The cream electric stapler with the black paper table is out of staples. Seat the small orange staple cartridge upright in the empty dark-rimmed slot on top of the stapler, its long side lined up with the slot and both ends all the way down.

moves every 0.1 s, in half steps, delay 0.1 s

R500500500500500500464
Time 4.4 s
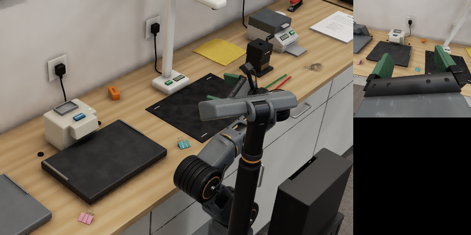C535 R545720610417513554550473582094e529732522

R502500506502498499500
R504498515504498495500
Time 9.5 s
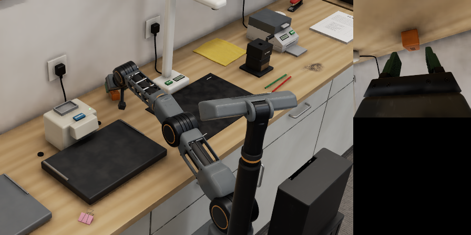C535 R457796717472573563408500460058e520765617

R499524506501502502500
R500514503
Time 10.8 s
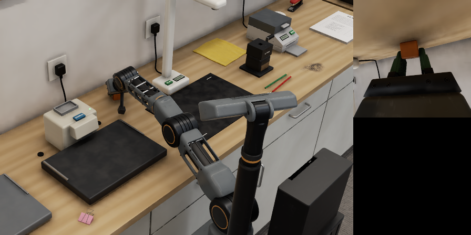C535 R457800718472572563408499460032e520766617

R502496499500502500500
R503492498500506500500
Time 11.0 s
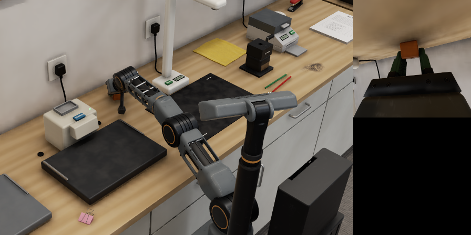C535 R457800718472572563408499460032e520766617

R506486495500512500500
R511482494500518500500
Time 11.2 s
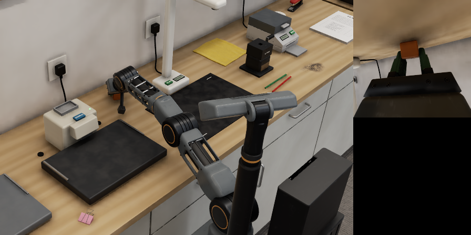C535 R457799718473572564407499462032e520765617

R517480490500526500500
R522482486500534500500
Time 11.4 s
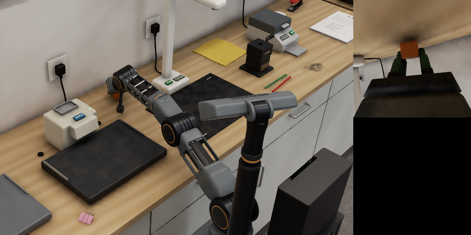C535 R458797717478572566405499468032e520764616

R525486484500538500500
R527492482500540500500
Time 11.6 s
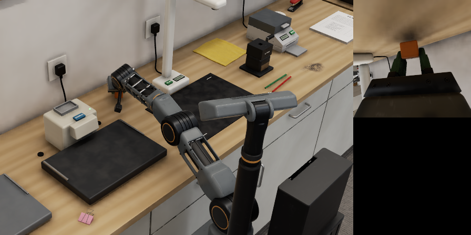C535 R461795716486572568402499480032e519762615

R527496482500540500500
R528500481500538500500
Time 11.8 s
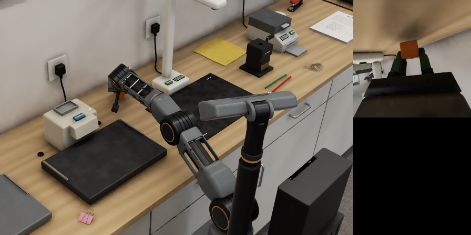C535 R464794713499572569400499499032e518760613

R528502481500538500500
R528504481500538500500
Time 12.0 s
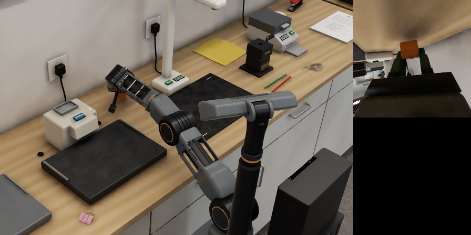C535 R467794712506572569401499510032e518759612

R527510482499536498500
R522514483499532498500
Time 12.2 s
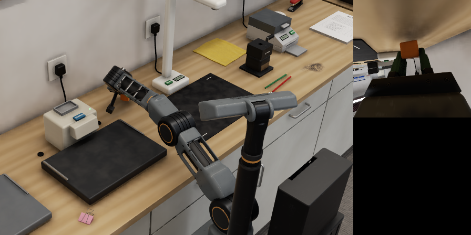C535 R470795710516572568403499524032e517760612

R518520487500526500500
R513520490500518500500
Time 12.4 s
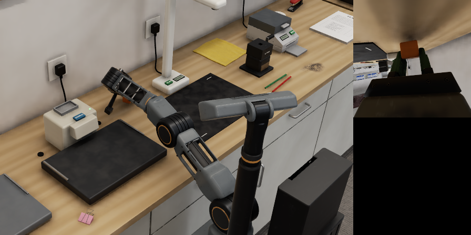C535 R473797708527572564408500539032e515762612

R510516493500510500500
R504512495
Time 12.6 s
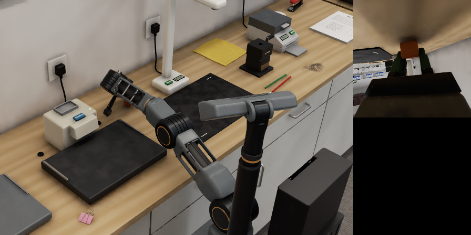C535 R474798707530572563410500543032e515763612

hold
R500504500
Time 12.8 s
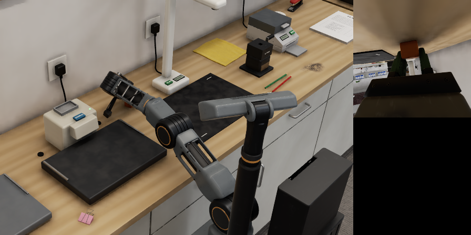C535 R474799706531572563411500545032e515762612

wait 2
R500502500498500501515
R499498498498500501527
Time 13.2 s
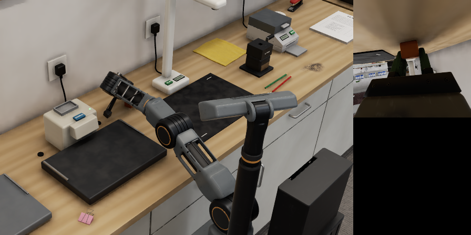C535 R474799706531572563411500545032e515762611

R500490500
R500482503500498500540
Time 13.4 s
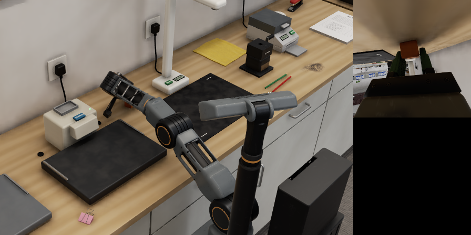C535 R474799706531572562411500545039e515762611

R499476506497492500540
R498472507497486500533
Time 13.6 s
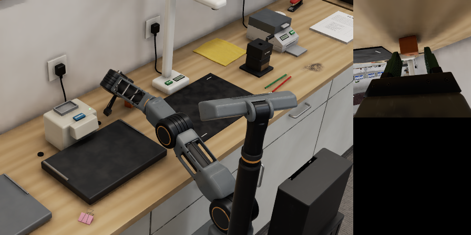C535 R474797706530572562410500543057e515762612

R499474508496478498500
R498482507495470496500
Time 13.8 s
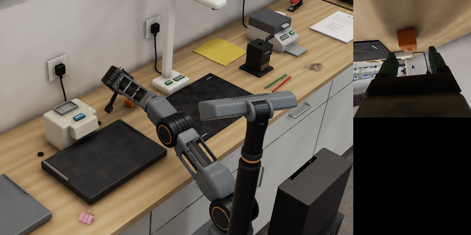C535 R474793707526573563407501538075e516761612

R498490507493466498500
R499494506493464498500
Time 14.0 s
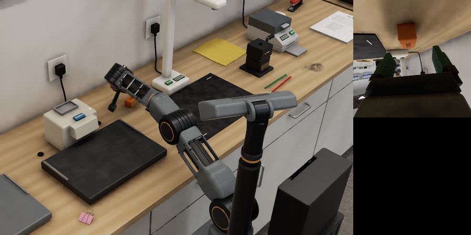C535 R474792708519574564403503526086e518758611

R501498504493464498500
R502498503493464498500
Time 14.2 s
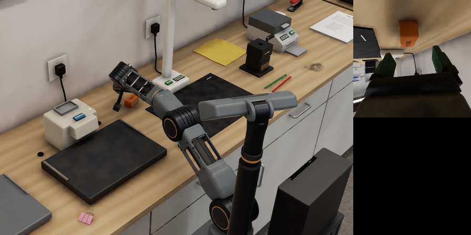C535 R474792709509576564400505509086e522752610

R502500503493464498500
R503502500493464498500
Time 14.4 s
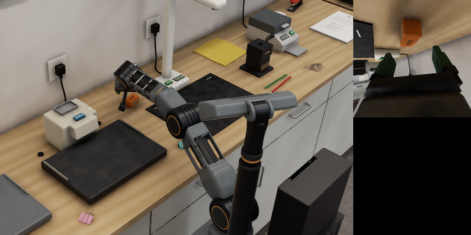C535 R474792709501578563400505495086e524749610

R503502498493464498500
R503502498493464498500
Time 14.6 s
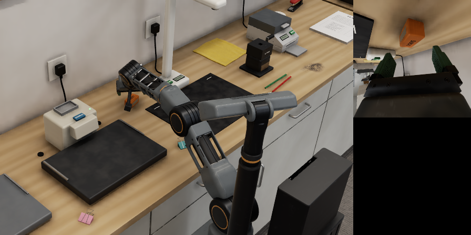C535 R474792709495579561401506484086e526748609

R503504498492464499500
R503506498492464499500
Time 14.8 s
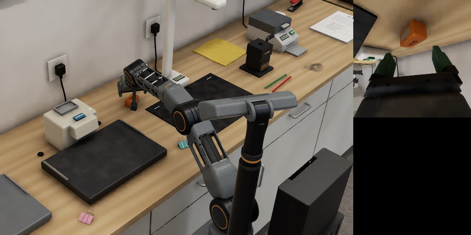C535 R475792708486581556406506468086e529746610

R502504496493464498500
R504506495493464498500
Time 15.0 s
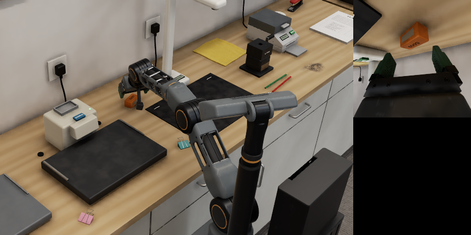C535 R475793708479583552411505455086e530746610

R504506495493464498500
R505504496493462498500
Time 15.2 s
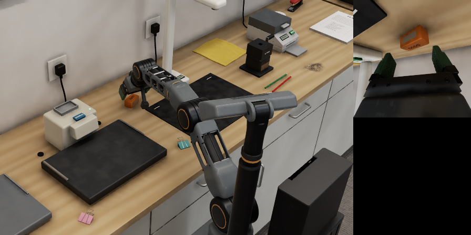C535 R475793708474584548416505446086e531745611

R502504496493462498500
R505504496493464498500
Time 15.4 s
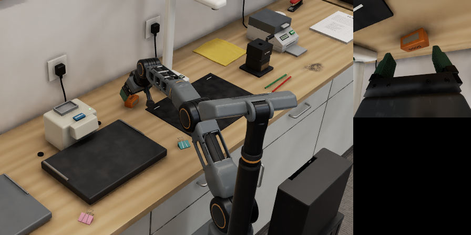C535 R476794707468585541425504434086e532746612

R505504496493464498500
R503502498493466498500
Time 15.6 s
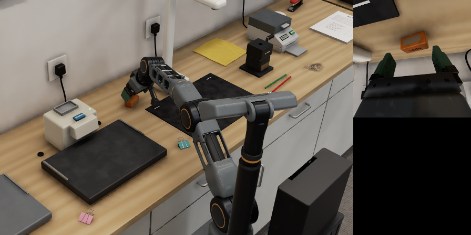C535 R476794707464587534435503424086e533748614

R498510501495470496500
R492516503496476498500
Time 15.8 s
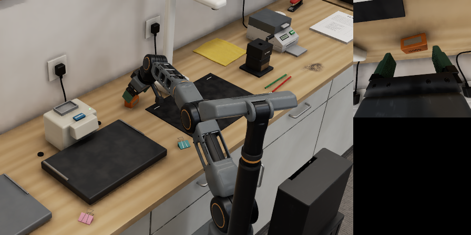C535 R476795707460588526447501415086e534752617

R489522506497484500500
R490522507497490500500
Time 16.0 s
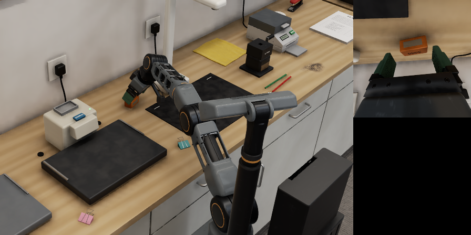C535 R475797707459588522453500412086e533757620

R492518506
R495512504
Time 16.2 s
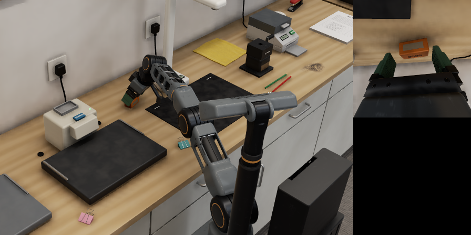C535 R474800708459589521455500411086e532760621

R496506501
hold
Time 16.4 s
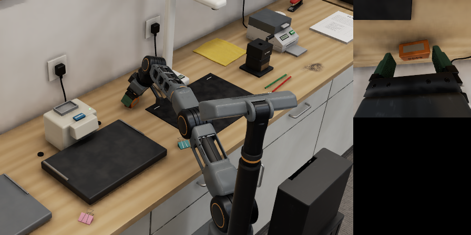C535 R474800708459589521454500411086e532761622

R500500500
hold
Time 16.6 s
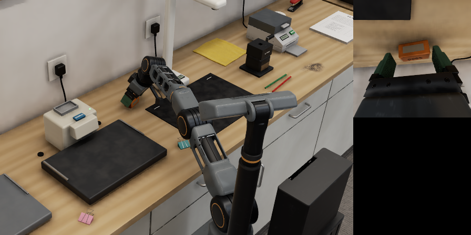C535 R474800708459589521454500411086e532761622

hold
R496500501
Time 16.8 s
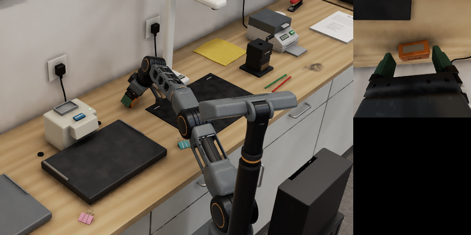C535 R474800708459589521454500411086e532761622

R492500499503498500500
R490500500503496500500
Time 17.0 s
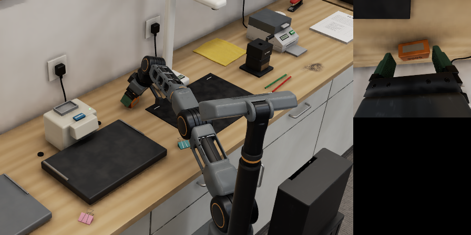C535 R473800708459588521455500411086e531761622

R490498500
R493500500500498500500
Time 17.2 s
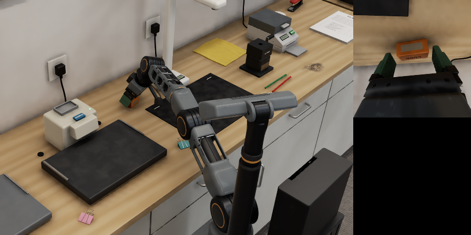C535 R472800708458588521456501410086e531761622

hold
hold
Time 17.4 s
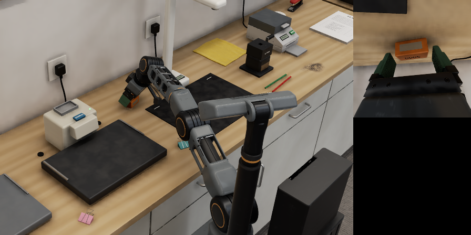C535 R471800708458588521456501410086e531763622

R500500500500500500460
R500500500500500500460
R500500500500500500460
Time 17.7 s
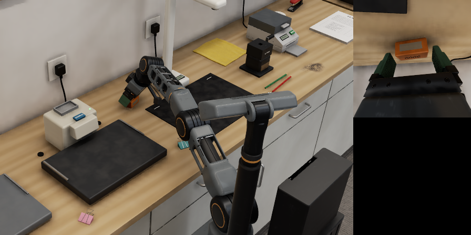C535 R471800708458588521456501410086e531763622

R500500500500500500460
R500500500500500500460
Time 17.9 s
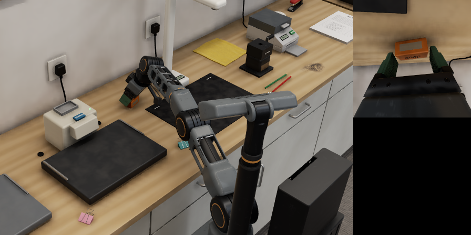C535 R471800708458588521456501410071e531763622

R500500500500500500460
R500500500500500500490
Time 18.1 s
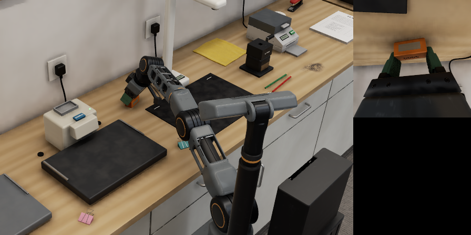C535 R471800708458588521456501410060e531763622

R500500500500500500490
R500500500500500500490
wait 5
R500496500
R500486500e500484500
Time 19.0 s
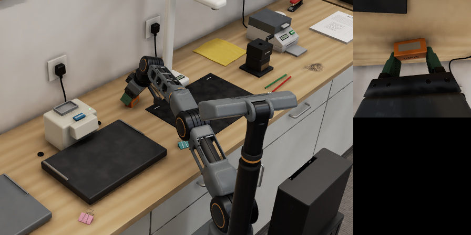C535 R471800708458588521456501410059e531763622

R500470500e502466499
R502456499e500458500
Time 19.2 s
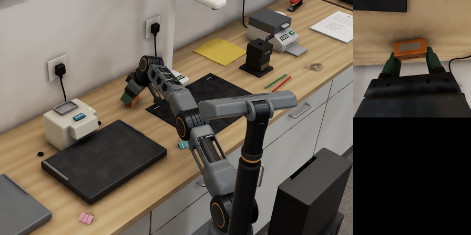C535 R471798708458588521456501410059e531759622

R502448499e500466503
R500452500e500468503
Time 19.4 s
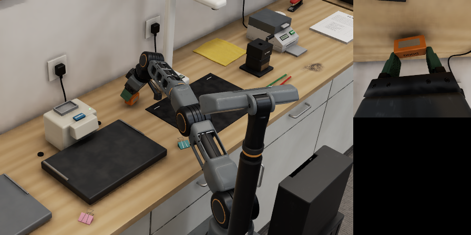C535 R471794708458588521456501410060e531757622

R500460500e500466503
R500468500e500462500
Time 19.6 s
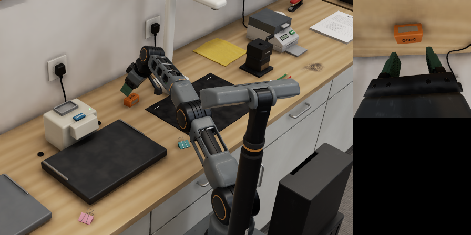C535 R472788708458588521456501410060e531754622

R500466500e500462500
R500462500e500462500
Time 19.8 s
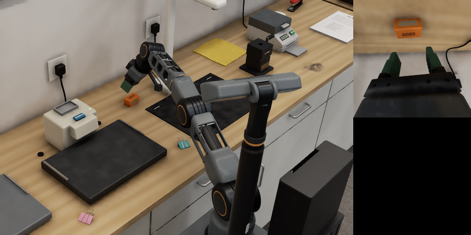C535 R472785708458588521456501410060e531749622

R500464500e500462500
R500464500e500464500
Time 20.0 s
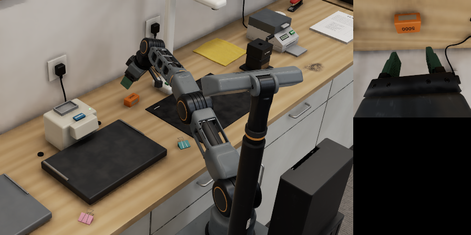C535 R472779708458588521456501410060e531743622

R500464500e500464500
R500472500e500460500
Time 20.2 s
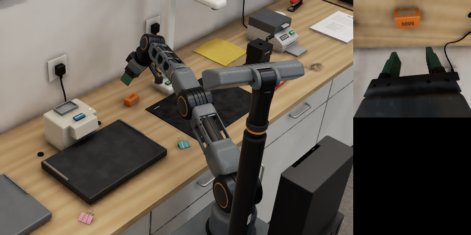C535 R472776708458588521456501410060e531741622

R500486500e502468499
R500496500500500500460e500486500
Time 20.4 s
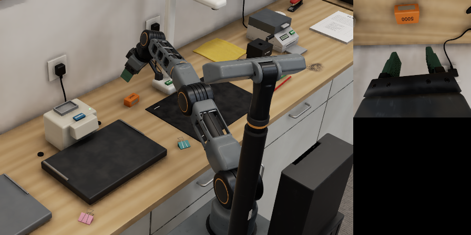C535 R472773708458588521456501410055e531737622

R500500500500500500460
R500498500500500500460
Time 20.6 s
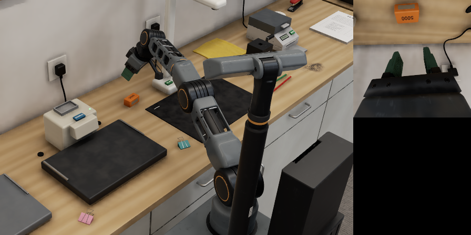C535 R472773708458588521456501410050e531735622

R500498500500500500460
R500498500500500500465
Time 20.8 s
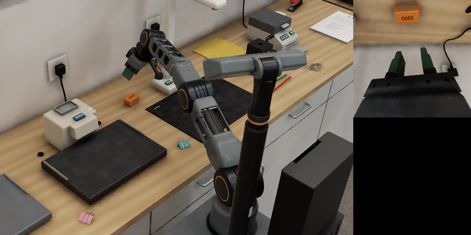C535 R472773708458588521456501410030e531735622

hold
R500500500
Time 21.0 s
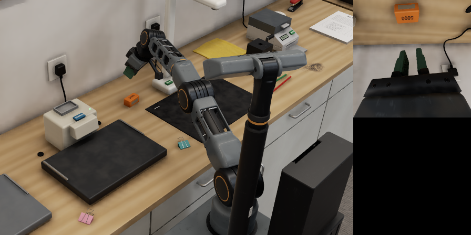C535 R472773708458588521456501410017e531735622

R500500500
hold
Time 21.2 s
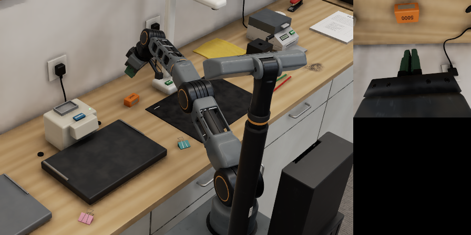C535 R472773708458588521456501410000e531735622

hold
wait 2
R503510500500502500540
